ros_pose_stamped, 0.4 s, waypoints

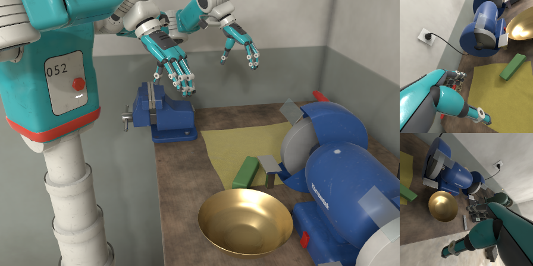R 345 32 276, 0 0 -100, 100 0 0, 63, tips 10 -8 81, 14 69 82, 3 70 83, -8 70 80, -19 69 68. L 316 300 238, 0 -7 -100, -99 -15 1, 63, tips 10 8 81, 14 -69 82, 3 -70 83, -8 -70 80, -19 -69 68. Camera 713 -398 492, -52 71 -48, 81 59 0
right_pose: {position: {x: 0.3449, y: 0.0316, z: 0.2755}, orientation: {x: -0.707, y: -0.707, z: 0.002, w: 0.000}}
right_gripper: {position: 0.0634}
right_thumb: {thumb_x: 0.0098, thumb_y: -0.0076, thumb_z: 0.0813}
right_index: {index_x: 0.0139, index_y: 0.0694, index_z: 0.0821}
right_middle: {middle_x: 0.0026, middle_y: 0.0698, middle_z: 0.0827}
right_ring: {ring_x: -0.0083, ring_y: 0.0701, ring_z: 0.0803}
right_little: {little_x: -0.0186, little_y: 0.0686, little_z: 0.0676}
left_pose: {position: {x: 0.3164, y: 0.3004, z: 0.2380}, orientation: {x: 0.758, y: -0.652, z: 0.024, w: 0.029}}
left_gripper: {position: 0.0634}
left_thumb: {thumb_x: 0.0099, thumb_y: 0.0076, thumb_z: 0.0813}
left_index: {index_x: 0.0139, index_y: -0.0694, index_z: 0.0821}
left_middle: {middle_x: 0.0026, middle_y: -0.0698, middle_z: 0.0827}
left_ring: {ring_x: -0.0083, ring_y: -0.0702, ring_z: 0.0802}
left_little: {little_x: -0.0186, little_y: -0.0687, little_z: 0.0676}

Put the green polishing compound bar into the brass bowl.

right_pose: {position: {x: 0.3450, y: 0.0315, z: 0.2753}, orientation: {x: -0.707, y: -0.708, z: 0.001, w: 0.000}}
left_pose: {position: {x: 0.3985, y: 0.2377, z: 0.1112}, orientation: {x: 0.813, y: -0.579, z: 0.053, w: -0.026}}
